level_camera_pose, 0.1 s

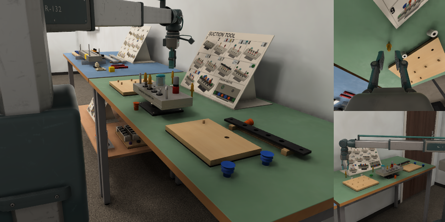R 31 212 1364, 0 100 0, -25 0 -97, 28. Base. Camera 1109, 1 32 95, 100 -2 0
R508553591500600500475500403028 B500500500

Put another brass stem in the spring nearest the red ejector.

hold
